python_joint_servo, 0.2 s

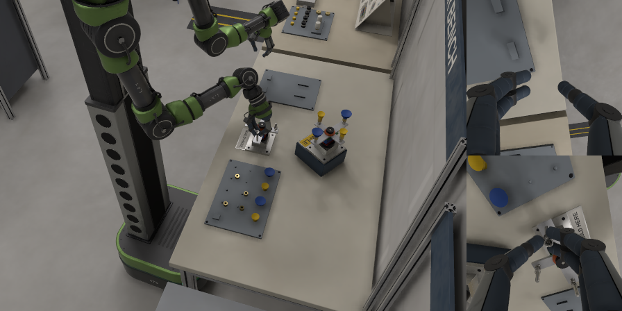R joints -54 6 93 -37 -84 -111, 397 100 146, 0 0 -100, -96 27 0, 3, tips 0 -9 146, 12 11 147, -12 10 146. L joints 59 8 86 -40 -105 -78, 237 609 121, -1 0 -100, -97 22 1, 36, tips 0 27 145, 12 -26 147, -12 -26 146. Torso joints 841. Base. Camera 709 -1020 1374, -22 61 -76, 94 35 1
right.servo_j([-0.939, 0.101, 1.625, -0.650, -1.467, -1.941])
right.gripper.move(0.003)
right.move_thumb(0.000, -0.009, 0.146)
right.move_index(0.012, 0.011, 0.147)
right.move_middle(-0.012, 0.010, 0.146)
left.servo_j([1.023, 0.139, 1.507, -0.690, -1.833, -1.369])
left.gripper.move(0.036)
left.move_thumb(0.000, 0.027, 0.145)
left.move_index(0.012, -0.026, 0.147)
left.move_middle(-0.012, -0.026, 0.146)
torso.move(0.841)
base.move(0.000, 0.000, 0.000)

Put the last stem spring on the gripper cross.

right.servo_j([-0.939, 0.098, 1.575, -0.654, -1.425, -1.909])
right.gripper.move(0.001)
right.move_thumb(0.000, -0.009, 0.145)
right.move_index(0.012, 0.009, 0.146)
right.move_middle(-0.012, 0.011, 0.146)
